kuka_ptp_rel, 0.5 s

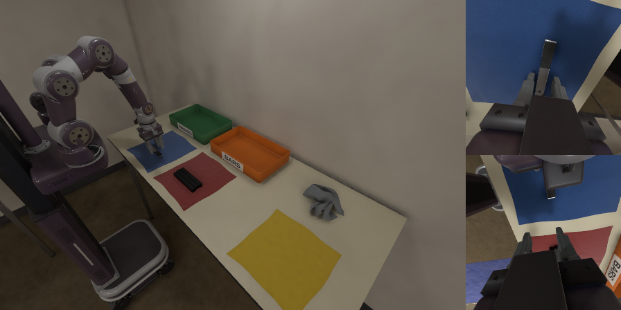R joints -12 11 45 107 0 17 -78, 347 -127 112, 0 0 -100, 100 1 0, 50. L joints -31 38 31 94 0 16 -59, 379 0 43, 0 0 -100, -100 0 0, 36. Torso joints 806. Base. Camera 28 -1043 760, 53 58 -62, 72 -69 -3

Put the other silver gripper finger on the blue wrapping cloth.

L: PTP_REL {A1 11.10, A2 -5.51, A3 0.90, A4 5.02, A5 0.49, A6 -0.64, A7 -7.77}
L: GRIP(37.3)
